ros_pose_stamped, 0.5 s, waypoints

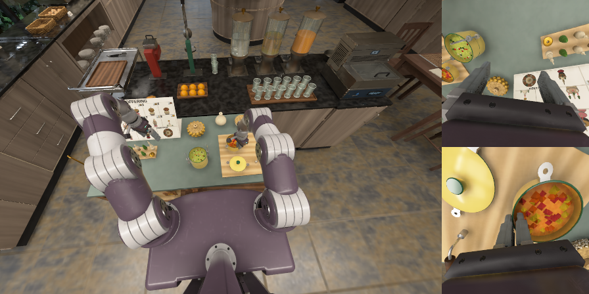R 522 -186 60, 0 0 -100, 87 50 0, 10. L 523 341 255, 0 -18 -98, 46 87 -16, 94. Base. Camera 11 -6 940, 51 -5 -86, -10 -100 0
right_pose: {position: {x: 0.5216, y: -0.1856, z: 0.0601}, orientation: {x: 0.501, y: 0.865, z: -0.002, w: 0.001}}
right_gripper: {position: 0.0101}
left_pose: {position: {x: 0.5230, y: 0.3409, z: 0.2550}, orientation: {x: 0.237, y: 0.967, z: -0.088, w: 0.023}}
left_gripper: {position: 0.0940}
base: {forward: 0.0000, left: 0.0000, turn_left: 0.000}

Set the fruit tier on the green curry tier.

right_pose: {position: {x: 0.5213, y: -0.1853, z: 0.0581}, orientation: {x: 0.500, y: 0.866, z: 0.001, w: -0.004}}
right_gripper: {position: 0.0005}
left_pose: {position: {x: 0.5231, y: 0.3413, z: 0.2550}, orientation: {x: 0.235, y: 0.968, z: -0.087, w: 0.026}}
base: {forward: 0.0001, left: 0.0001, turn_left: 0.001}
